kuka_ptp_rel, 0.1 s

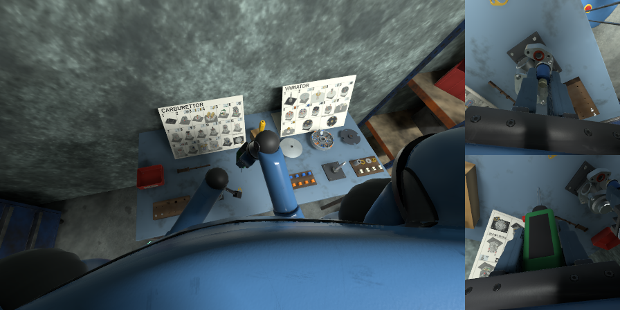R joints -10 -8 132 10 -107 -26, 402 -122 258, 24 21 -95, -65 76 0, 46. L joints -45 -7 112 -8 -105 89, 320 18 149, 9 9 -99, -73 69 0, 19. Torso joints 844. Base. Camera 93 -13 930, 45 -9 -89, -20 -98 0

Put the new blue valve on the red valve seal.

R: GRIP(32.0)
L: PTP_REL {A1 -0.10, A2 0.12, A3 -1.26, A4 -0.17, A5 0.99, A6 -0.07}
L: GRIP(10.6)
